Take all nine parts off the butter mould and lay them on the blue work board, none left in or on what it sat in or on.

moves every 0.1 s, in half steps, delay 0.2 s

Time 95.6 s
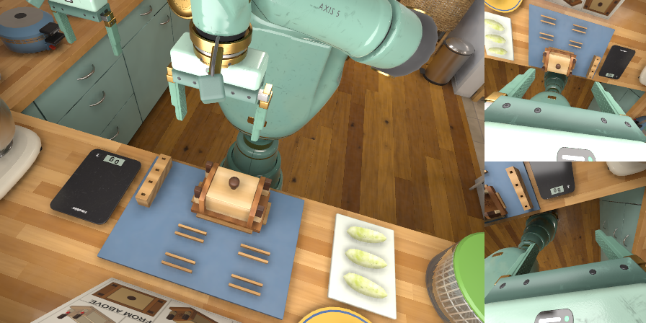C554 R424605403501600498404502529110e436529473 L500582327499600501404499528110e566553347

L524524501512484506460
L532532501514478507460
L538538499518474509468
L538542501520472511500
L538542501520472511500
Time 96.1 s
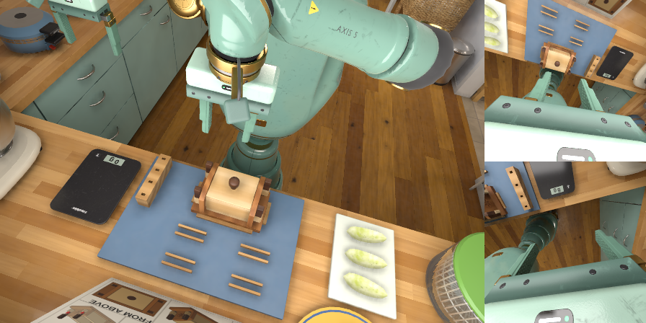C554 R424605403502600498404502529110e436529473 L505587327494600507402493517039e574556342

L538540499520472509500
L538540499520472509500
L538542501520472511500
L538542501520472511500e568552489
L540542500520470511500
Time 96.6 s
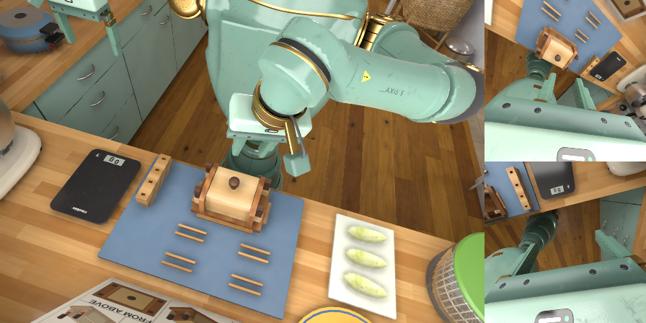C554 R424605403502600498404502529110e436529473 L515598326482596521402484489036e591566335

L538540497518472509500
L536540497518474509500
L536540499520472511500
L536542499520470511500
L530546501518472511500
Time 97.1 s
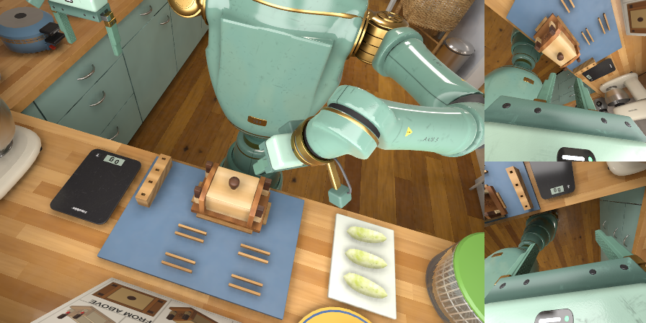C554 R424605403502600498404502529110e435528473 L525609326466589530410479461036e609579334

L524550501518474509500
L520556501520474509500
L516560501520472511500
L516562501518470511500
L516562503518470511500
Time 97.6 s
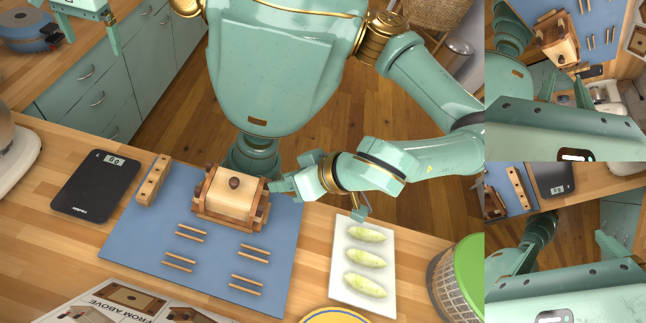C554 R424605403502600498404502529110e435528473 L533623326450579534426481435036e624591338

L516560503518472511500
L516558501518472511500
L516558501518472511500
L516560501520470511500
L516558501518472509500
